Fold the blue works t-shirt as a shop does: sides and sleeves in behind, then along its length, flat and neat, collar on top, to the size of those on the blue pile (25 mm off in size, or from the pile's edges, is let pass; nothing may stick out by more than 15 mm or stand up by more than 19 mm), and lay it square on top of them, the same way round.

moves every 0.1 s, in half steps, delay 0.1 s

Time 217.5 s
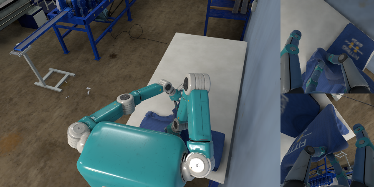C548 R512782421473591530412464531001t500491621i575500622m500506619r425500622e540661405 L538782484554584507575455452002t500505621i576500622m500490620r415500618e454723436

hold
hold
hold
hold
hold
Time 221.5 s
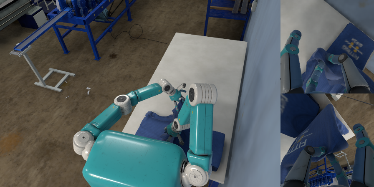C548 R512781421472591530412463531001t500491621i575500622m500506619r425500622e543663392 L538781484554584507576455452002t500505621i576500622m500490620r415500618e448732443

Re510512465 Le496518505
Re510512465 Le498518504
Re510514465 L499496497e498518504
Re511516463 Le498518504
Re511518463 Le499518502
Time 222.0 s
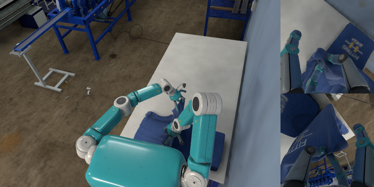C548 R512781421472591530412463531001t500491621i575500622m500506619r425500622e546666382 L538781484554584507575455452002t500505621i576500622m500490620r415500618e447737444

Re511520463 Le502518501
Re511522463 Le502518501
Re511522463 Le502520501
R498496499e510524465 Le503518499
R498498499e508526464 Le503518499
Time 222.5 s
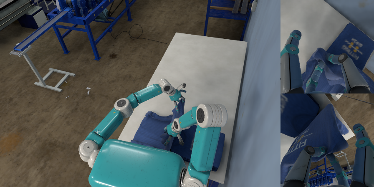C548 R512781421472591530412463531001t500491621i575500622m500506619r425500622e549672372 L538781484554584507575455452002t500505621i576500622m500490620r415500618e447742445

Re509526467 L499498497e503516497
Re508520475 Le503516497
Re506516481 Le504512500
R499498497e503512486 Le503506499
Re502512490 Le503506499
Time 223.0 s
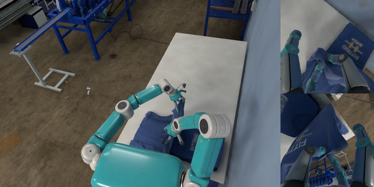C548 R512781421472591530412463531001t500491621i575500622m500506619r425500622e551678364 L538782484554584507575455452002t500505621i576500622m500490620r415500618e447747444

hold
L499498497
hold
hold
hold
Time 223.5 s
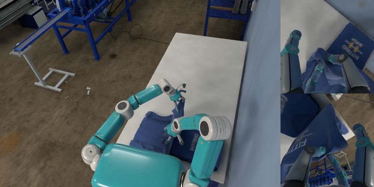C548 R512781421472591530412463531001t500491621i575500622m500506619r425500622e551679362 L538782484554584507575455452002t500505621i576500622m500490620r415500618e447747445

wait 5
L498496499
R498496499 L496496500 B500500499
B500500497
R497496501 L497496501 B499500495
R497498501500498500500 L497496501 B499500493
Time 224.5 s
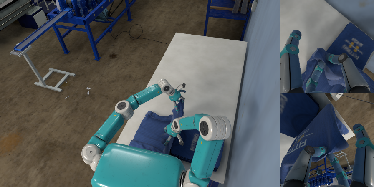C548 R512781421473591530412464531001t500491621i575500622m500506619r425500622e551679363 L538782484554584506575455452002t500505621i576500622m500490620r415500618e447748445

R496498498 L496494500500498500500 B499500491
R496496500 L492496503 B499500489
R494496504500498500500 L489498506500498500500 B499499489
R493498506500496500500 L486498507500496500500 B499499488
R493498506500496500500 L484498508500496500500 B499498487
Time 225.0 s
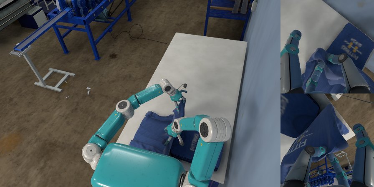C548 R512781421473591530413463532001t500491621i575500622m500506619r425500622e550680361 L540782483554584506575455451002t500505621i576500622m500490620r415500618e448748446

R493498506500496500500 L481496510500496500500 B499498486
R490498509500494500500 L478496512500496500500 B498497485
R489498511502494501500 L477498514500494500500 B498496483
R488496508502494501500 L477498514500494500500 B498496481
R490496509500494500500 L477496514500494500500 B498495481
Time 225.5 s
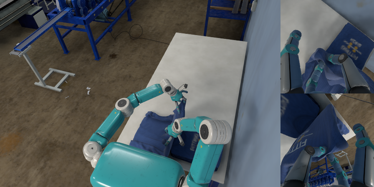C548 R513781421473591531413463532001t500491621i575500622m500506619r425500622e550681359 L541782482554584505574455450002t500505621i576500622m500490620r415500618e447748450

R489498511500494500500 L474496515500494500500 B498494479
R487498512500494500500 L471498518502494501500 B497494478
R486498514500494500500 L468498519500492500500 B497493478
R484496513500494500500 L468496519500492500500 B497492476
R486496514500492500500 L470496520500492500500 B497491475
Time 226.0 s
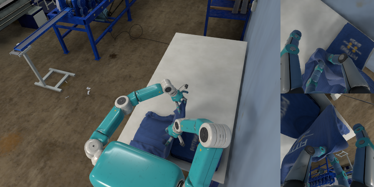C548 R513781420473591531413463533001t500491621i575500622m500506619r425500622e550682356 L541781482554584505574455450002t500505621i576500622m500490620r415500618e445748455

R486498514500492500500 L468496519500492500500 B498490473
R486498514500492500500 L468496521500494500500 B498489473
R483498515500492500500 L464498524500492500500 B497488474
R481496516500490500500 L460498525500490500500 B497487472
R479496515502490501500 L461496521500492500500 B498487469
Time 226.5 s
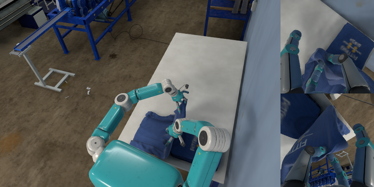C548 R514782420473591530413463534001t500491621i575500622m500506619r425500622e548685353 L542782482554584505574455450002t500505621i576500622m500490620r415500618e444748460

R483498515500492500500 L465496522500492500500 B498486470
R484498517500492500500 L463498526500490500500 B498485471
R480496518500490500500 L459498526500490500500 B498484469
R481496516500490500500 L460496523500492500500 B499483469
R481498514500492500500 L460496523500492500500 B499482468
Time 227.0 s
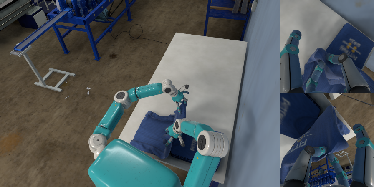C548 R513781419473591530413463534001t500491621i575500622m500506619r425500622e547687350 L542782481554584505574455449002t500505621i576500622m500490620r415500618e443748466

R482498517502492501500 L462498525500490500500 B499481470
R480498518500490500500 L458496528500490500500 B500480468
R479496513501490498500 L460494523500492500500 B501479467
R483496515502490501500 L463498522500492500500 B501478470
R480498518500490500500 L460500525500490500500 B501477472
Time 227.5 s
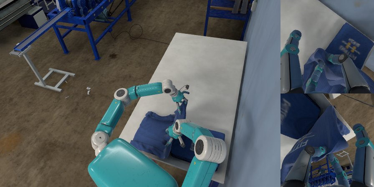C548 R514781419474591531413463534001t500491621i575500622m500506619r425500622e544690346 L543781480554584504573455448002t500505621i576500622m500490620r415500618e443748472

R478498517500492500500 L457496526500490500500 B501476471
R479496515500492500500 L459494522500490500500 B502475472
R482496512500492500500 L463496522500490500500 B502474473
R483498515500490500500 L464498524500492500500 B501473479
R480498518500490500500 L458498528500492500500 B501473478
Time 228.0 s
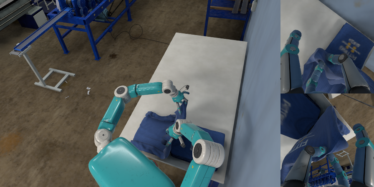C548 R514782419473591531414463534001t500491621i575500622m500506619r425500622e542692343 L543782481554584505574455449002t500505621i576500622m500490620r415500618e443748477

R478496512501492498500 L460494518500492500500 B502472475
R485496509502494501500 L473496513500492500500 B502471479
R488498513502492501500 L473498519499492502500 B501470483
R481498514500492500500 L463498522500492500500 B501470482
R479494509500494500500 L466494514501494498500 B501470480
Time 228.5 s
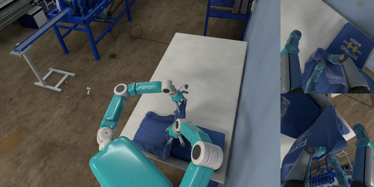C548 R513782420473591531413463532001t500491621i575500622m500506619r425500622e540695342 L541782482553584505575456451002t500505621i576500622m500490620r415500618e441748481

R489496506500496500500 L478496511500496500500 B502469484
R493498508500496500500 L479498513499496502500 B502468485
R490498509500494500500 L477500514500494500500 B502467491
R484498508500494500500 L471496514500494500500 B501467491
R485496505500496500500 L475494509500496500500 B501467492
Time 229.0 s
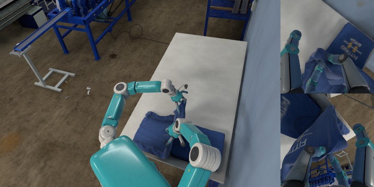C548 R513781420473591530413463532001t500491621i575500622m500506619r425500622e539696341 L541782482554584506575455451002t500505621i576500622m500490620r415500618e441747484

R490496503500496500500 L483496504 B502467491
R497498503 L494498504500498500500 B502466492
R497498503500498500500 L491498505500496500500
R490496503 L483496506
R490496503500498500500 L486496503500498500500
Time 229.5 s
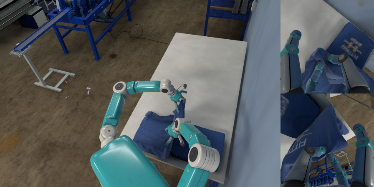C548 R512781420472591530413463532001t500491621i575500622m500506619r425500622e538697341 L539782483554584506575456451002t500505621i576500622m500490620r415500618e440747485

R496498500500498500500 L495496502
R498498499 L497498501
hold
hold
hold
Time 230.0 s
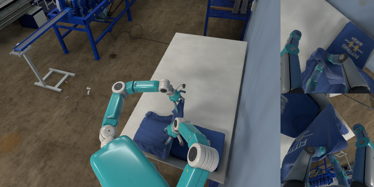C548 R511782421472591530412463531001t500491621i575500622m500506619r425500622e537698342 L538782483554584506576456452002t500505621i576500622m500490620r415500618e438747486

hold
B500500500
L498496499
R497496497
R496498500 L495498502
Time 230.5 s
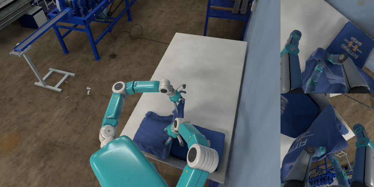C548 R511781420472591530413463532001t500491621i575500622m500506619r425500622e537698341 L538782482554584506575456451002t500505621i576500622m500490620r415500618e439747486

L494500504
hold
L498494495
hold
R501498498 L503498499
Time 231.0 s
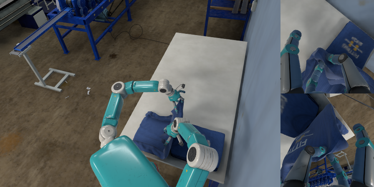C548 R511781421472591530412463531001t500491621i575500622m500506619r425500622e537698342 L537782483554584506575456452002t500505621i576500622m500490620r415500618e437747486

hold
R501496498 L501496498
hold
L499496497
hold
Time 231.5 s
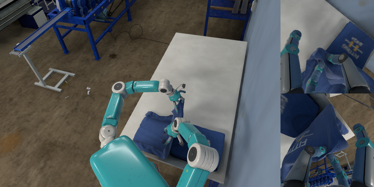C548 R511781421472591530412463531001t500491621i575500622m500506619r425500622e537698342 L538782483554584506576456452002t500505621i576500622m500490620r415500618e438747486

hold
hold
hold
hold
hold
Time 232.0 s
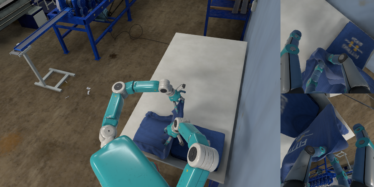C548 R511782421472591530412463531001t500491621i575500622m500506619r425500622e537698342 L538782483554584506576456452002t500505621i576500622m500490620r415500618e438747486

hold
hold
hold
hold
hold
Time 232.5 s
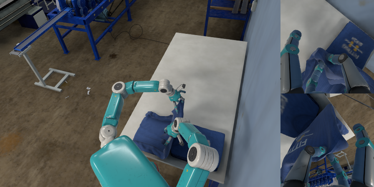C548 R511782421472591530412463531001t500491621i575500622m500506619r425500622e537698342 L538782483554584506576456452002t500505621i576500622m500490620r415500618e438747486

hold
hold
hold
hold
R514506493499500497500 L514504493
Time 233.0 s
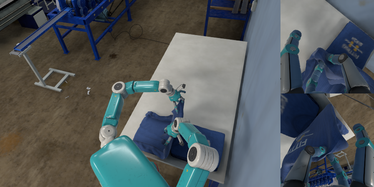C548 R511782421472591530412463531001t500491621i575500622m500506619r425500622e537698342 L538782483554584506576456452002t500505621i576500622m500490620r415500618e438747486

R529516488495500496500 L529514488498500499500
R537520485493500495500 L537520485497500501500
R536520487496500494500 L535520488
R533520488496500494500 L533518488498498499500
R534518486496500494500 L534516486498498499500
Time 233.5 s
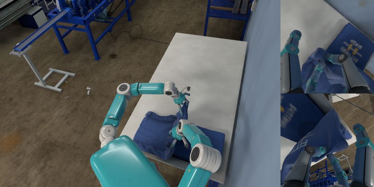C548 R520787418476593526411468532001t500491621i575500622m500506619r425500622e540699342 L546787481553585505576455453002t500505621i576500622m500490620r415500618e445750484

R534518486496500494500 L534518486
R534520486494500493500 L536518487500500500500
R534522486494502493500 L534522486497500501500
R535524484496502494500 L535522484
R535524484495500496500 L535524484
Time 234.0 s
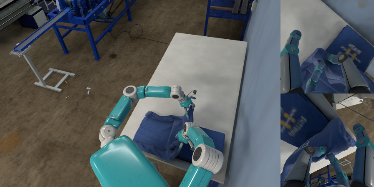C548 R530794414481596522410474534001t500491621i575500622m500506619r425500622e542702342 L556794477552585504577455454002t500505621i576500622m500490620r415500618e455753481

R535524484493500495500 L535524482
R535524484494502493500 L535524482
R533524483496502494500 L535522484498500499500
R533526483496500494500 L535524484
R533524483496500494500 L532524485
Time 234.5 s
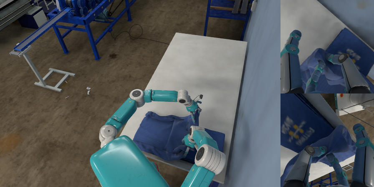C548 R540801410486597518409480536001t500491622i575500622m500506619r425500622e546705343 L566801473552585503577455454002t500505621i576500622m500490620r415500618e465757476

R519512490 L519512490
L504500495
hold
R498498499
hold
